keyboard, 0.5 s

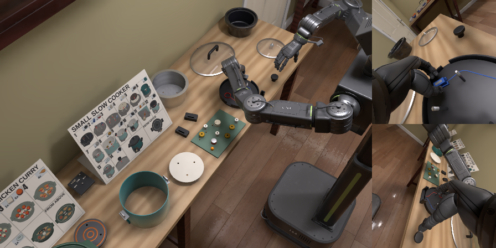R 460 1199 1240, 0 100 0, -83 0 -56, 81, tips 13 -10 103, 18 89 104, 3 90 105, -11 90 102, -24 88 86. L 261 1357 1303, 4 100 0, -48 2 -88, 26, tips 13 -20 105, 19 -58 106, 6 -58 105, -8 -34 55, -18 -33 49. Base. Camera 1399, 0 80 60, 100 0 0

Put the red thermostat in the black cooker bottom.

L> a34 r38 s84 q18 j1 little 1 0 1
